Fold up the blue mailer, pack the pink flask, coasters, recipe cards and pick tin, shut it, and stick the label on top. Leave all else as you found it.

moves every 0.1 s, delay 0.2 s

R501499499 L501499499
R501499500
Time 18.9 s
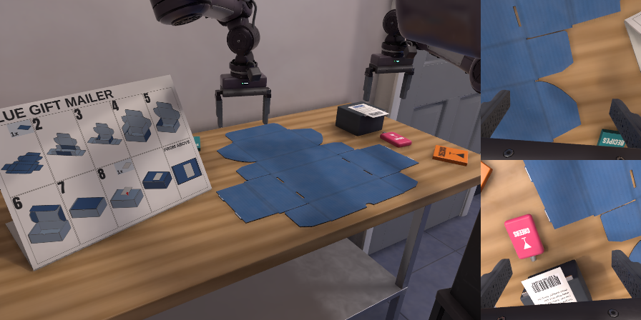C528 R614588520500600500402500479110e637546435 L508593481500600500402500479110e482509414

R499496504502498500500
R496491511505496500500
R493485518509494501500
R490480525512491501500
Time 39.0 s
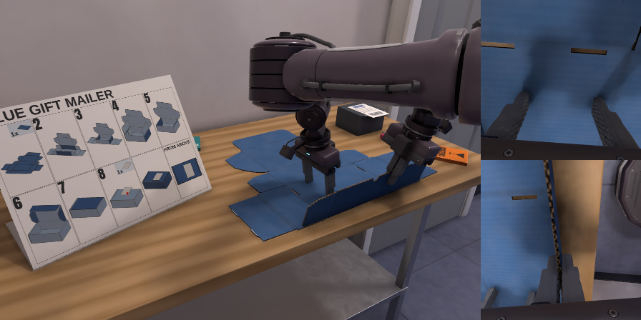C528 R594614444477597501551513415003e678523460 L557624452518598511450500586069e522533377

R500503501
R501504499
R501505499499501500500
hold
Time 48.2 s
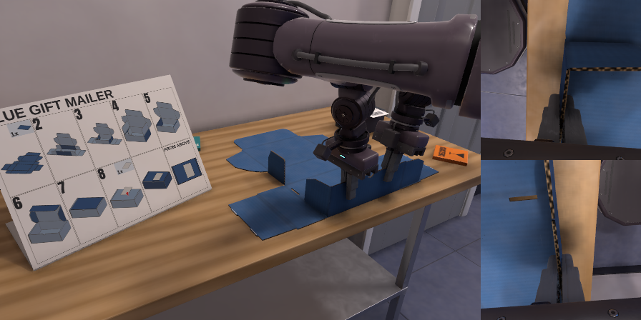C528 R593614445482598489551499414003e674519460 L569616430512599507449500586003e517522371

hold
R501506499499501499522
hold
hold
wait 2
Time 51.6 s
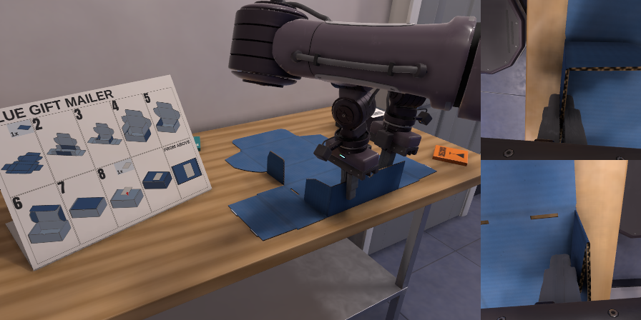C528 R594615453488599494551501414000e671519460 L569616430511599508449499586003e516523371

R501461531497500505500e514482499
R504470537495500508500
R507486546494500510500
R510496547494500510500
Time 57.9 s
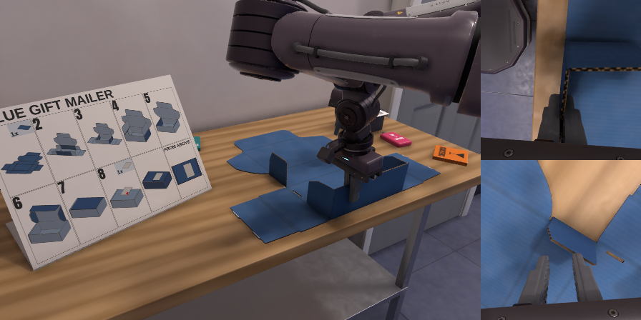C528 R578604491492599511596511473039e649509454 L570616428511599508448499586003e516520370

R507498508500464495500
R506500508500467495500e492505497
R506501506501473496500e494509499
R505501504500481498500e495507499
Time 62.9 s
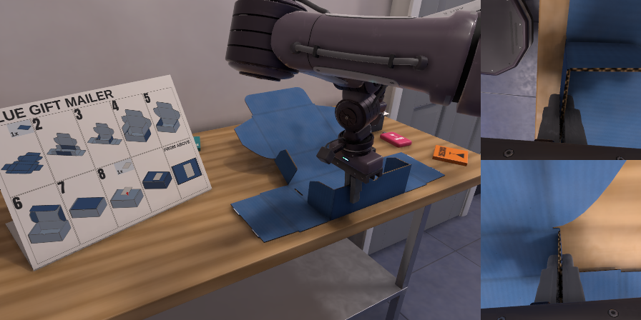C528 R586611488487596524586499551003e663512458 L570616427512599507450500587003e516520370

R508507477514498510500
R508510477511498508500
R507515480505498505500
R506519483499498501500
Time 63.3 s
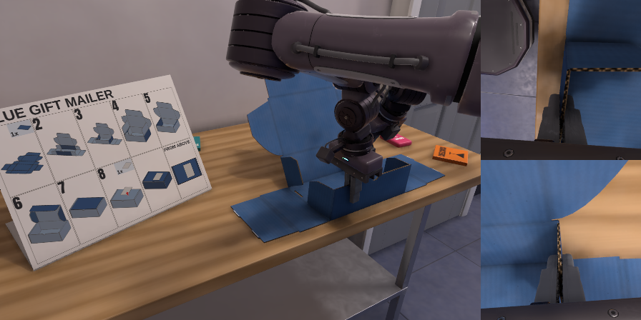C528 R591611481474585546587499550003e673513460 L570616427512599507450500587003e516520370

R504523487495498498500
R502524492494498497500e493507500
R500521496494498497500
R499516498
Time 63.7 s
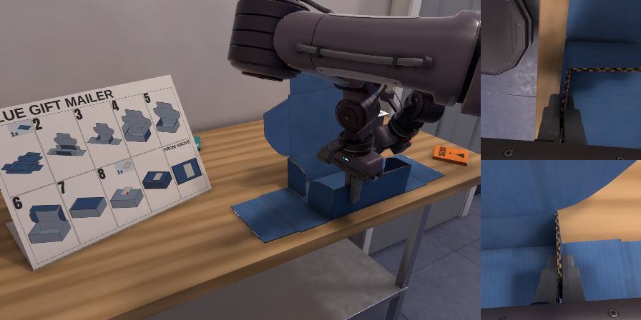C528 R593617476472584547586500551003e673516460 L570616427512599508449499586003e516521370

hold
R500510499498500499500
hold
hold
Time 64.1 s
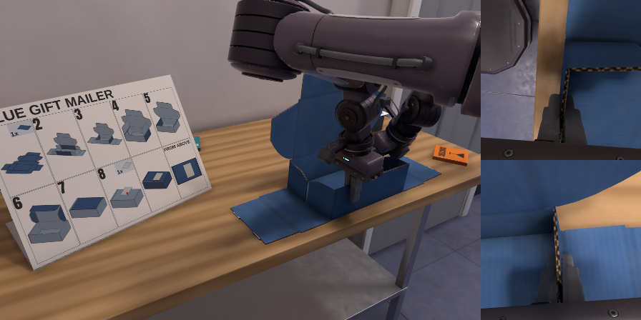C528 R593620475474586544586500551003e672516460 L570616427511599508448499586003e516521370

R500508500500499500490 L500504500500500500523
hold
hold
hold
hold
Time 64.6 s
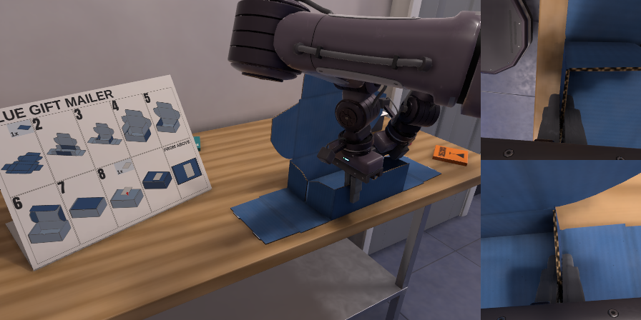C528 R593620475474586543586500551003e672516460 L570616427512599508448499586003e516521370

L500502500
hold
hold
L499495500
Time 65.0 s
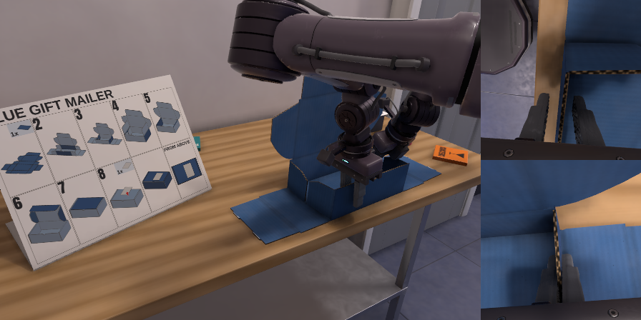C528 R593620475474586543586500551002e672516460 L570617427512599508449499586026e516521370

R500507500 L498476499500503500500
R500505500 L495457497501508500494
R500504500 L487457494504514499500
R500502501 L477466492507520498486
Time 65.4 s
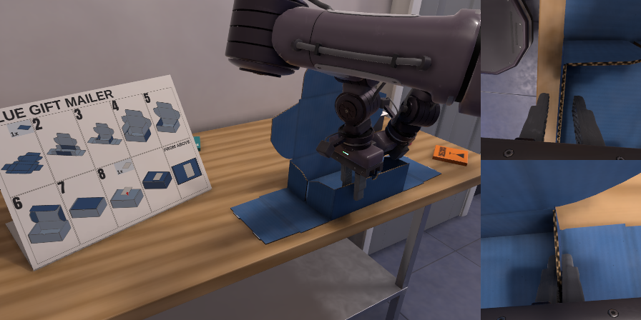C528 R593620475474586543586500551002e672516460 L569607427512599508453499588026e514516368

L467479491510526497500
L461488490511529496484
L457494489513532495500
L454496489515533496495
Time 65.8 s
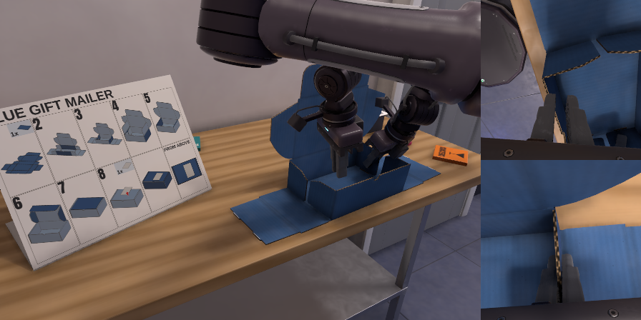C528 R593620475474587542585500552002e672516460 L555597423520597515488487598004e507513348

L453498489516532497500
L453501490517531498500
L452503491517530499500e500503478
L452505492517529500500e499500487
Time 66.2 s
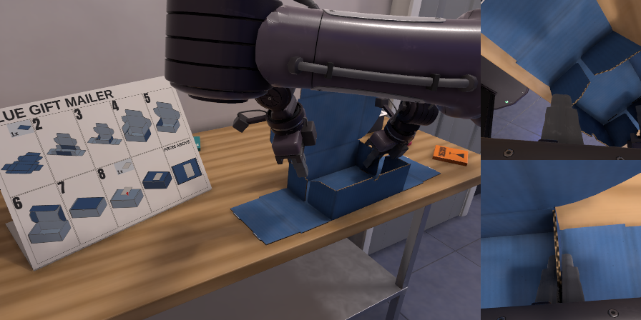C528 R593620475474587542585500552002e672516460 L535596418535590525533463587000e504515328

L452504494518528500500e499500497
L455505494517526500500e500499508
R502503500499500504500 L468511495512517500500
R502503500498500506500 L482517497507508499500
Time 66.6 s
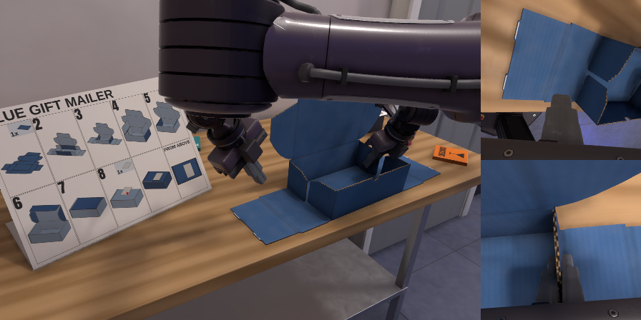C528 R593620475474587542585500552002e672516460 L513598415548583530563444554000e504515325

R503503500497501508500 L489520497505504498500
R503503500497501508500 L489521497504503498500
R503503500498500507500 L488522497504502499500
R503503500499500505500 L489522497504502499500
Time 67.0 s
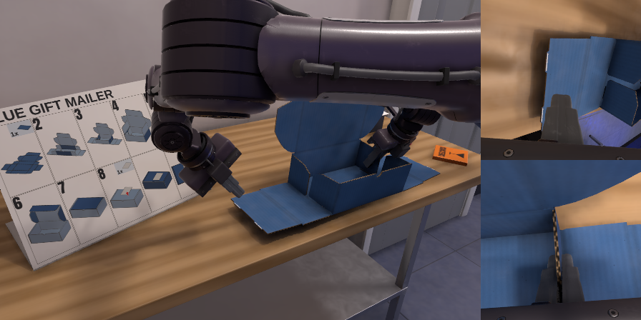C528 R593620476467587537585511552002e679517460 L506607413553578532566438543000e504518329

L497523500
L507523505
L514519508
L517514509
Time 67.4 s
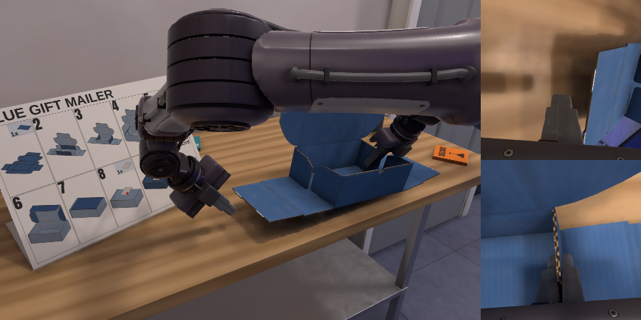C528 R593620476464586536585514551002e682517460 L504617414555576534566436539000e504523333

L520508511
L522501512
R502503499502501500500 L518495509
R502503499503501497500 L511493505499500501500
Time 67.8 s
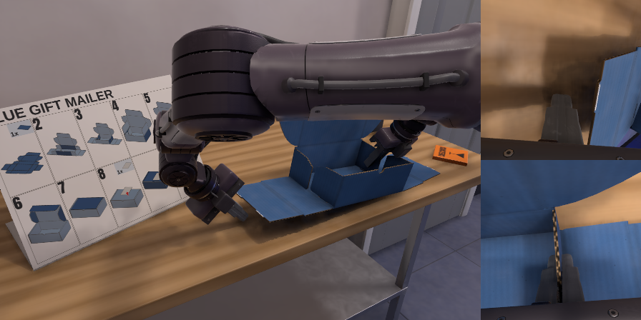C528 R593620476464586536585514551002e682517460 L512621419554577534566436539000e504526335

R501503498504500495500 L507492504
R501503498505500494500 L508492504499500502500
R501503498505500495500 L508491504
R501503498504499496500 L509490504500500502514
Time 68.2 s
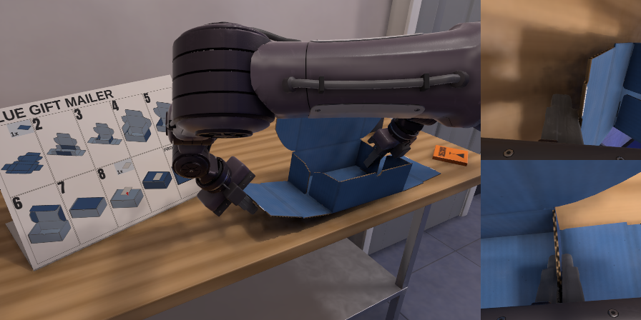C528 R593620475471587540586505551002e676517460 L515619421553578533567437540000e504524335

L513483506503498503510
L518475509505495503520
L519473510506494503500
L520475511506495504523
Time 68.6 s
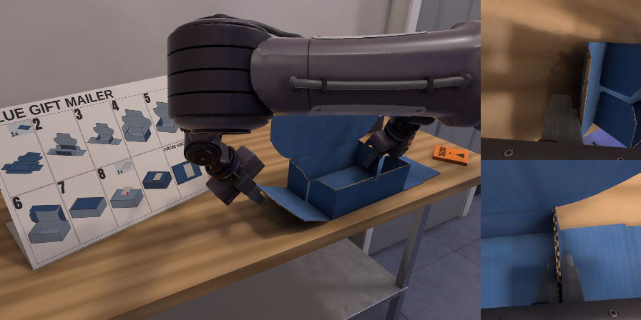C528 R593620475474587541586501552002e673516460 L520612424549579538568438541012e504523330

L521479511506495504500
L522482512506495504518
L525485513505495505500e500495500
R503503500502501500500 L527488515504495506504e500497507
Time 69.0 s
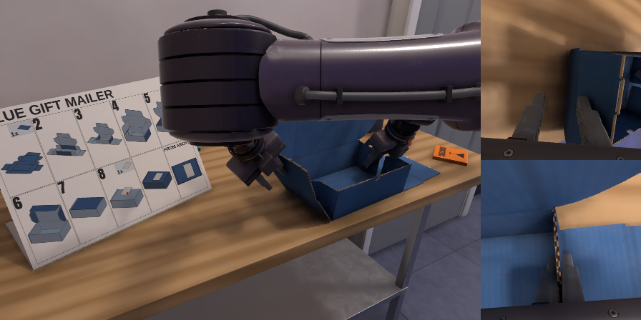C528 R593620475473587541585501552002e673516460 L529602429540577549568439541046e504522324

L528493516503496506500e499499514
L527498516503496506500
L526504515502497506500
L526511514500498505500
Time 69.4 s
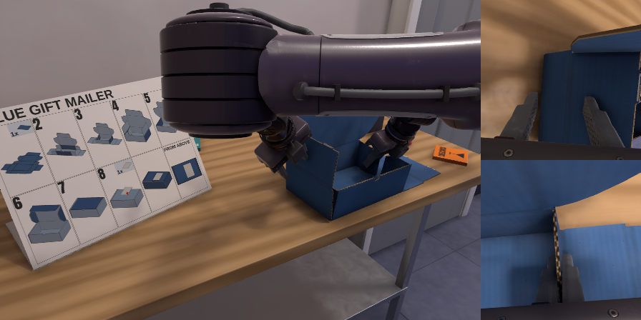C528 R593620475474587542585501552002e673516460 L540599436529578555571443542050e504521328

L523517512498500506500
L518523509494500510503
L511526504487500520503
L505526501482500528492e522489574
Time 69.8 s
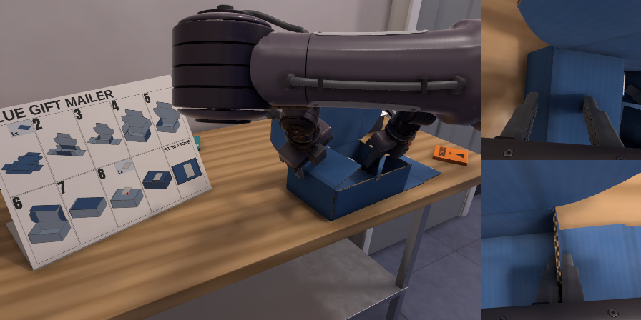C528 R593620475475587542586500551002e673516460 L549606441519583553575453546050e505522341

L500526499483500528500e529490573
L497527498487500523477
L496522497492500513500
L499516498497500504479
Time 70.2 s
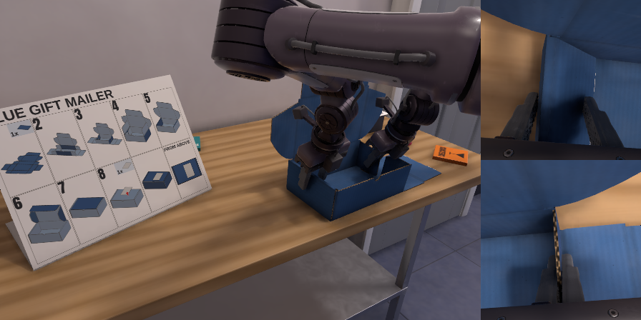C528 R594620475475587542586500551002e672516460 L549616441485593532585496552036e515519368

L497510497
L495508495
L495508495
L495509495498501501490
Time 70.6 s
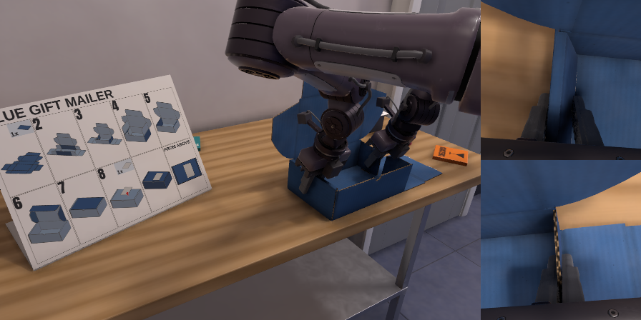C528 R594620475475587542586500551002e672516460 L548618441482593531585498552022e515519370

L496509496498501501490
L496509496498500501491
L497508497498500502492
L498508498498500502493
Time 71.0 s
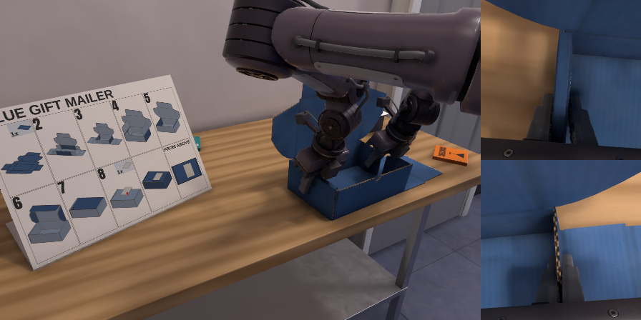C528 R594620475475587542586500551002e672516460 L547618440483593532585498552014e515519368

L500508498499500500495
L500508499499500499495
hold
hold
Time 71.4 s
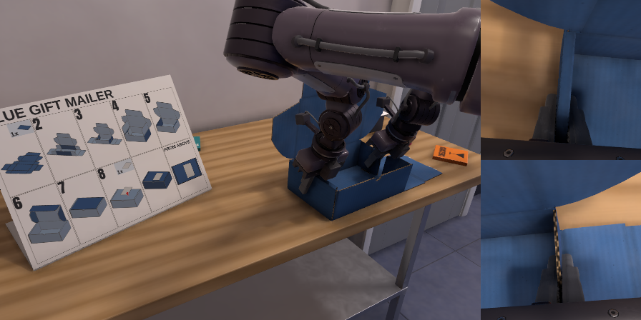C528 R594620475475587542586500551002e672516460 L546619440481593531585500552009e515519369

L500508499499500499509
hold
L501512498
L501516498
L501516499500501499509
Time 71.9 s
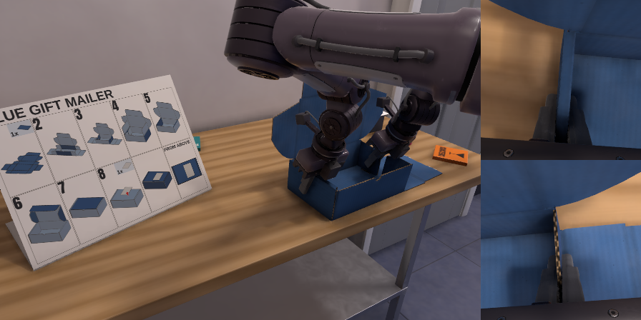C528 R594620475475587542586500551002e672516460 L546620440481593530585501552010e516520370

L501515499
L501512499
L501511499501500500500
hold
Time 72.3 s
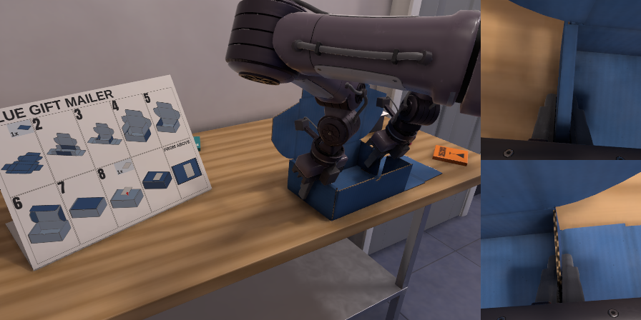C528 R594620475475587542586500551002e672516460 L546622440482594529586501552010e516521370

hold
R498503498501499501523 L500510500502500500490
hold
hold
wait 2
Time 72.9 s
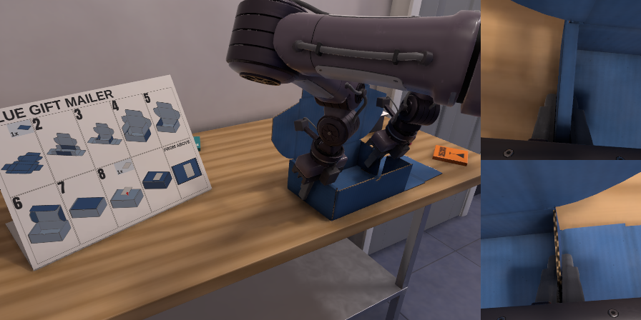C528 R594620475475587542586500551002e672516460 L547622440482594529586500552010e516521370

R501503500
hold
hold
R505491495 L500509500
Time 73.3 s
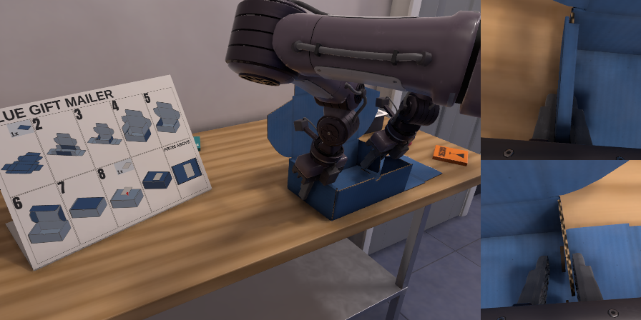C528 R593620475474587542586501552025e672516460 L546622440482594529586500552009e516521370

R511469486500500500500 L500507500
R517453484496500501494e526474497 L500505499
R524451488491499502500e542472493 L500503499
R533461502485499505482e561483488 L500502499
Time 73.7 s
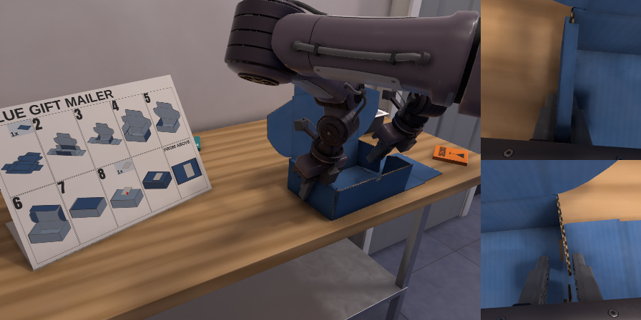C528 R597608470474588540586502552025e679510459 L546622440482594529586500552009e516521370

R541475518477498509500e576499481
R547488530472496512483e571510477
R550497534472494513500 L500502500
R549503535474493513500
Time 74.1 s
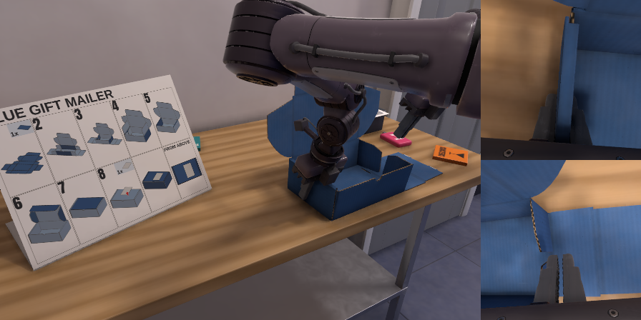C528 R614596477462592510582528550000e709508452 L547622440482594529586500551009e515521370

R548507534477494512500
R539511527483495509500 L498502499502499499500
R524516515491497505500 L498502498504499496500
R513519508496498502500 L498502498506500494500
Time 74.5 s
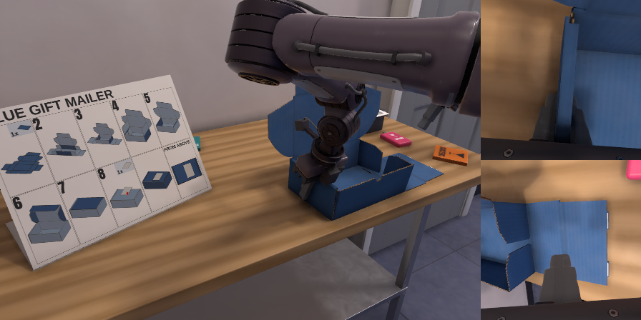C528 R634599492448582476570557542000e714513450 L547622440483594529586500551009e515521369

R509520507497499502500 L498502498506500494500
R509520507497499502500 L498502498505499495500
R511522507497499502500 L498502498504500496500
R506523504497499502500 L498502498503500497500
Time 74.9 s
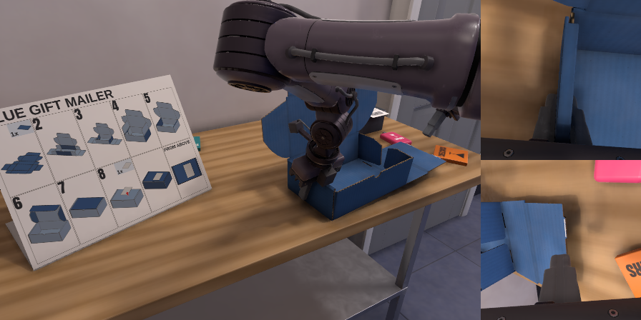C528 R639608496446578469567562540000e709517453 L546622440491593535585489552009e512522363

R497523497
R489521492 L499502499502500500500
R486518490
R482512488
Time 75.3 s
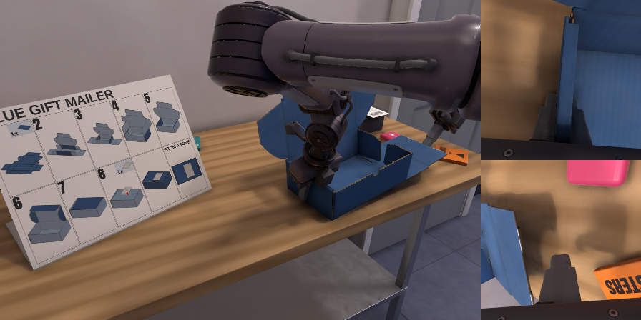C528 R639618496444576466565565539000e704523455 L546622440494593536585486551009e511523360

R478504487
R480498488 L499502499501500501500
R487494490501500499500 L499502499500500503500
R492492493 L499503499498500505500
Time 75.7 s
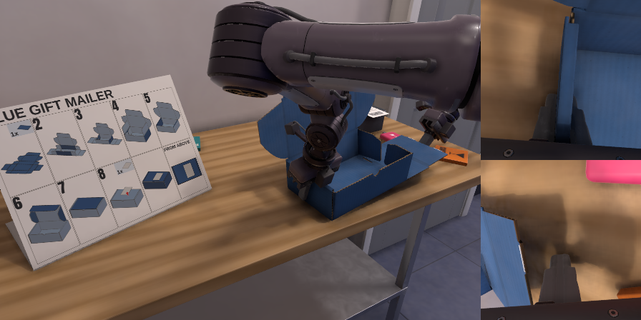C528 R631622491445576467565565539000e703525455 L546622440494593536585486551009e511523361

R493491495501500499500 L499503499497500507500
R493492495501500498500 L500502499498500508500
R493492494 L500502499498500507500
R490486493502502500514
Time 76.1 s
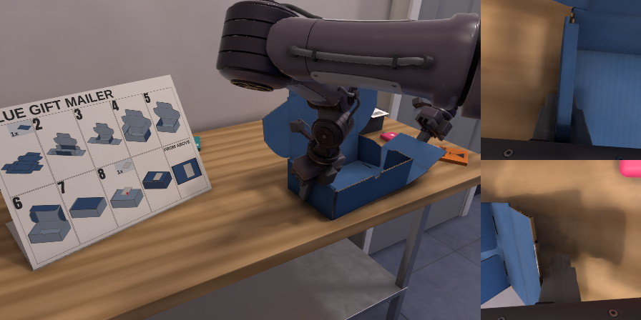C528 R628618489446578468567563540000e704523455 L547622440485594531585496552009e514522367

R486477491505504502510 L499502498501500502500
R483473488506505503520
R482474488506505503500
R481477488506506504535
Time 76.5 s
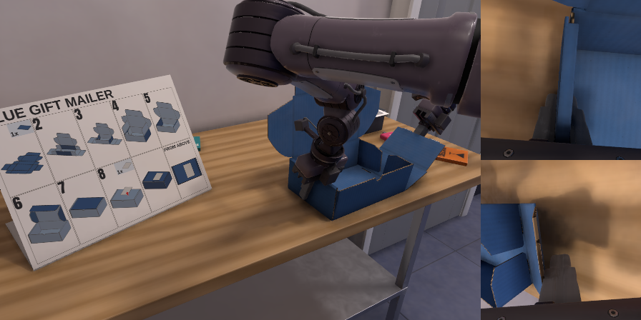C528 R622610485443578475568562540000e711521452 L547622440483594530586500551009e515522369

R480480487507506504500
R478484485507505502536
R474487484507505501500
R472491483507504500512
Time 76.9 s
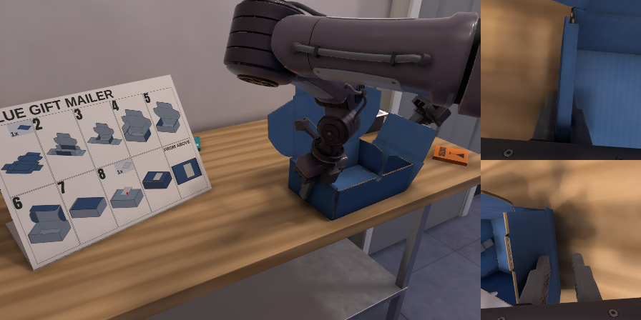C528 R613602480438578488568561541038e717520449 L547622440483594530586500551009e515522369

R473495483507504500500
R474501483506503500500
R474508483505502499500
R476514484505501496500
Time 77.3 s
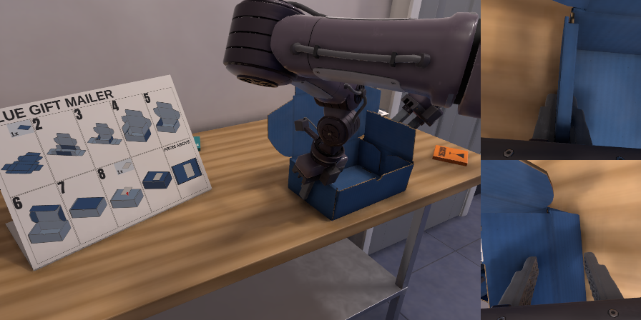C528 R602600474437578500571557542050e713521451 L547622440483594530586500551009e515522369

R480520486505500493500
R486525489508500485503e455497517
R495526494514500474503e435489519
R501526500517499470492e426488514
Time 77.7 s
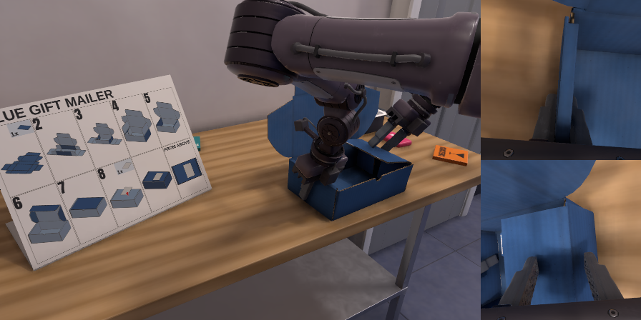C528 R593608468447585509578543546050e700521457 L547622440482594529586500552009e515522369

R503532501515499473500
R504526503511500482477
R506515503505501492500
R509508503502501497461
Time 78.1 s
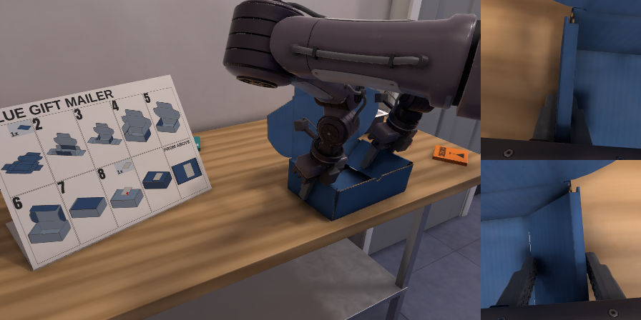C528 R593618469480594528586503552053e673519460 L547622440483594529585500552009e515522370

R510503503
R507501502
R505502501
R503502501500500498492
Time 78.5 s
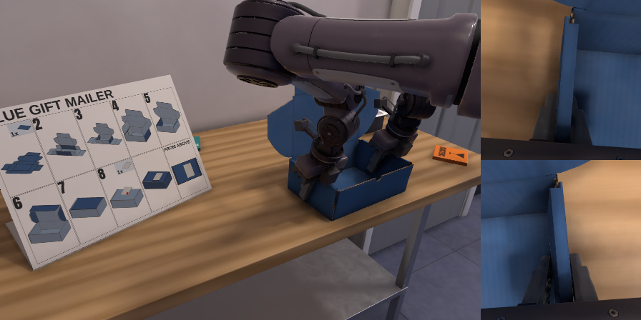C528 R596620470481594529586502551016e675519460 L547622440483594529586500551009e515522369

R503502501500500499492
R501502500500500499495
R501502500500500499495
hold
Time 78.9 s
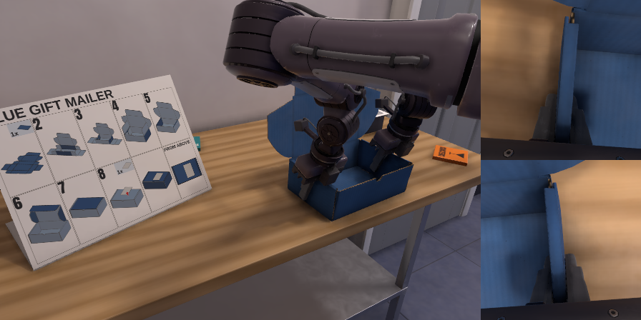C528 R597620471482594530586500551009e675519460 L547622439483594529586500552009e515522369

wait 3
R501502499500500500509
hold
R501506499
R501510499
R501513499
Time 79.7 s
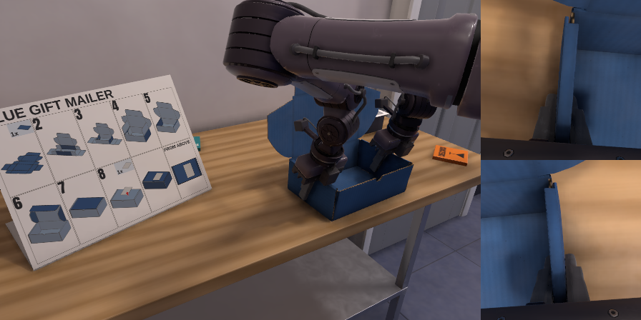C528 R597621471482594530586500551010e675520460 L547622439483594529586500552009e515522369

R501514499499500500509
R501512500
hold
hold
